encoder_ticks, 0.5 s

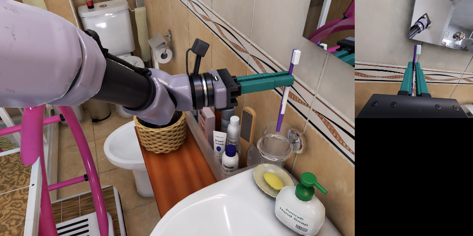R joints -56 59 49 108 30 -86 155, 254 692 379, 20 98 2, 97 -20 12, 7. Camera 610 395 671, -73 18 -65, 30 95 -8
1410,2721,2608,3278,2394,1075,3811,7

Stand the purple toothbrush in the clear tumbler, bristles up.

1433,2854,2643,3251,2325,1015,3788,6
